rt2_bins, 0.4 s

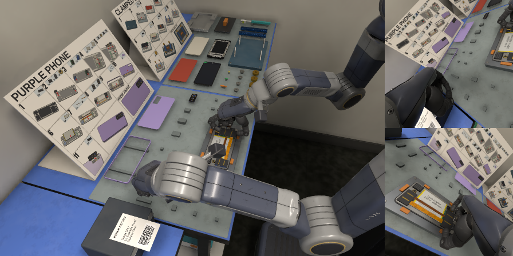R 433 -51 24, 0 0 -100, 100 -1 0, 31, tips 16 15 108, 16 79 109, 6 44 65, -10 41 58, -22 41 53. L 531 231 71, 0 0 -100, -84 54 0, 0, tips 18 -40 106, 19 -51 107, 7 -44 64, -10 -43 57, -22 -41 52. Base. Camera 346 537 636, 23 -67 -71, -95 -30 -3

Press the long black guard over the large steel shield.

0 128 128 129 128 128 128 169 128 128 128 127 128 128 128 128 132 128 127 130 127 129 131 128 128 128 128 128 128 255 128 128 128 128 128 128 128 128 128 128 128 128 128 128 128 128 128 128
